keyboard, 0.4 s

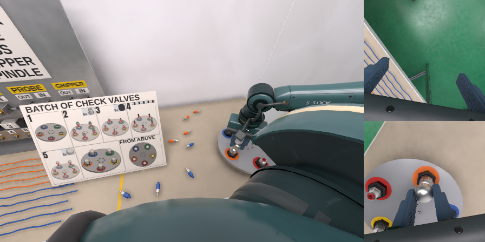R 206 421 303, 0 100 0, -92 0 40, 27. L -467 267 -149, 0 100 0, -51 0 -86, 110. Base. Head -34 45. Camera 532, 0 70 71, 100 0 0

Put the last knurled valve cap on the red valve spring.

R> d71 f5 s29 x6
